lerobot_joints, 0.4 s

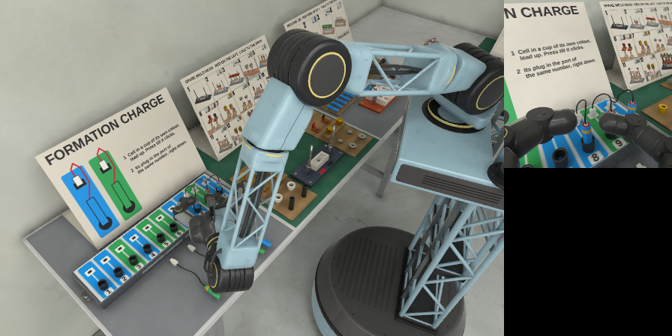R joints -47 68 13 90 -83 96 -103, 635 373 121, 68 -72 -15, -74 -66 -13, 22, tips 0 -24 158, 30 125 157, 0 22 160, -30 125 157. Torso joints 580. Base. Camera 245 956 915, 27 -66 -70, -92 -38 1
{"j1.pos": -46.7, "j2.pos": 68.1, "j3.pos": 12.6, "j4.pos": 90.5, "j5.pos": -83.4, "j6.pos": 95.6, "j7.pos": -102.8, "grip.pos": 14, "thumb_x.pos": 0.0, "thumb_y.pos": -23.8, "thumb_z.pos": 158.3, "index_x.pos": 30.3, "index_y.pos": 124.7, "index_z.pos": 157.1, "middle_x.pos": 0.0, "middle_y.pos": 21.6, "middle_z.pos": 159.8, "ring_x.pos": -30.3, "ring_y.pos": 124.8, "ring_z.pos": 156.7, "t1.pos": 579.9, "forward.pos": 0.0, "left.pos": 0.0, "turn_left.pos": 0.0}

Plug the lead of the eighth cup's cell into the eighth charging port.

{"j1.pos": -42.7, "j2.pos": 63.6, "j3.pos": 16.7, "j4.pos": 87.7, "j5.pos": -74.7, "j6.pos": 94.0, "j7.pos": -98.2, "grip.pos": 15, "thumb_x.pos": 0.0, "thumb_y.pos": -23.6, "thumb_z.pos": 158.3, "index_x.pos": 30.3, "index_y.pos": 123.9, "index_z.pos": 156.9, "middle_x.pos": 0.0, "middle_y.pos": 21.7, "middle_z.pos": 159.7, "ring_x.pos": -30.3, "ring_y.pos": 124.8, "ring_z.pos": 157.3, "t1.pos": 580.4, "forward.pos": 0.0, "left.pos": 0.0, "turn_left.pos": 0.0}
